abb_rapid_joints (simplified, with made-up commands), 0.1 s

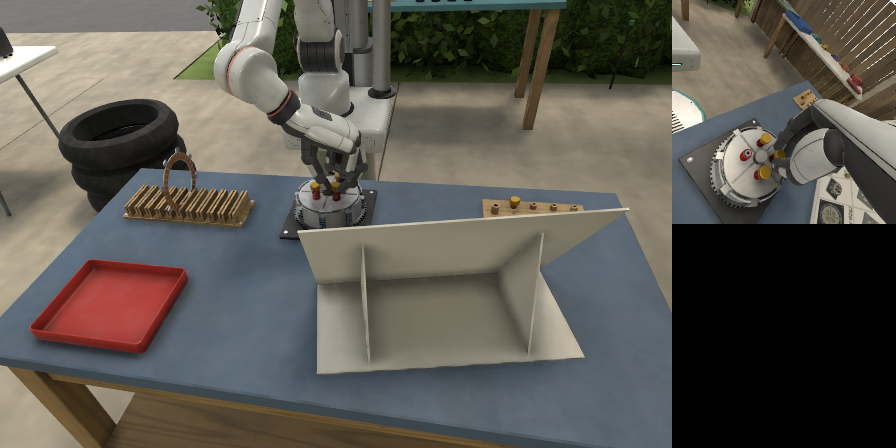R joints -1 22 96 8 93 -151, 552 128 106, 2 1 -100, -35 94 0, 11, tips 22 50 176, 33 83 178, 9 81 177, -14 61 79, -31 59 72. Torso joints 475. Base. Camera 1304 315 636, -75 -19 -64, -19 98 -7
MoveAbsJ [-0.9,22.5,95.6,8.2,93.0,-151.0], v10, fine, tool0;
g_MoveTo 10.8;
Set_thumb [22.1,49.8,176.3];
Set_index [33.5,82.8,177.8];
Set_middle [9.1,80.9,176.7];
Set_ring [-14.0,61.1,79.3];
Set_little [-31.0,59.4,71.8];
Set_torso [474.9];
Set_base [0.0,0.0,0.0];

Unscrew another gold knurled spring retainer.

MoveAbsJ [-2.5,27.2,88.9,-0.4,103.5,-160.8], v400, fine, tool0;
g_MoveTo 0.0;
Set_thumb [23.7,62.4,172.7];
Set_index [32.0,75.7,175.5];
Set_middle [9.1,78.9,175.7];
Set_ring [-14.2,61.4,78.8];
Set_little [-30.4,59.3,71.9];
Set_base [-0.1,0.0,0.0];
